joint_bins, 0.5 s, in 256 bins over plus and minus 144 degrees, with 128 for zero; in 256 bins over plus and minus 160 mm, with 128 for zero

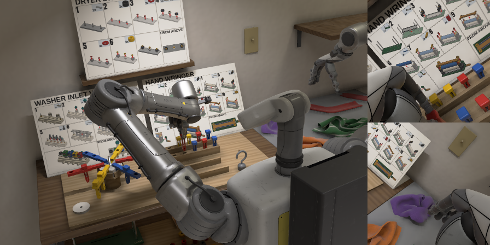R joints 154 118 -122 98 -82 85 -172, 460 -513 250, 0 0 -100, 100 0 0, 104, tips 9 -10 133, 25 112 135, 7 113 135, -11 113 131. L joints 120 47 -104 113 76 -59 92, 647 3 123, 0 0 -100, -99 12 0, 2, tips 16 -38 134, 17 -66 135, 7 -47 74, -11 -44 65. Torso joints 539. Base. Camera -627 596 826, 82 -39 -42, -46 -89 -8

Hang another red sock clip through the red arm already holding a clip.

128 128 128 128 128 128 128 255 128 128 128 128 128 128 128 128 128 128 128 128 131 139 128 130 134 128 118 0 128 128 128 128 128 128 128 128 124 128 126 124 127 128 128 128
